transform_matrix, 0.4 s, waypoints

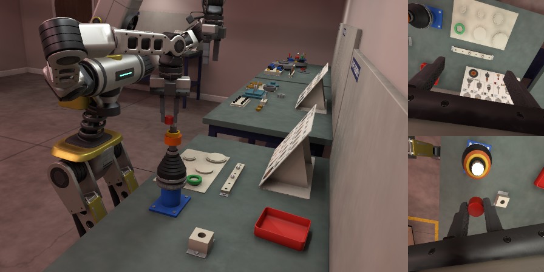R 357 -160 330, 0 0 -100, 91 42 0, 25. L 369 162 466, 0 0 -100, -1 100 0, 101. Base. Camera 745 -1009 632, -29 89 -35, 94 33 7
right matrix: -0.423 0.906 -0.001 0.357 0.906 0.423 0.004 -0.160 0.004 0.001 -1.000 0.330; gripper: 0.025
left matrix: -1.000 -0.007 0.001 0.369 -0.007 1.000 -0.002 0.162 -0.001 -0.002 -1.000 0.466; gripper: 0.101
base: 0.000 0.000 0.000

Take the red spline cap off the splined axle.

right matrix: 0.007 1.000 -0.003 0.366 1.000 -0.007 -0.001 -0.211 -0.001 -0.003 -1.000 0.237; gripper: 0.000
left matrix: -0.945 -0.326 0.001 0.359 -0.326 0.945 -0.004 0.049 0.000 -0.004 -1.000 0.415; gripper: 0.066
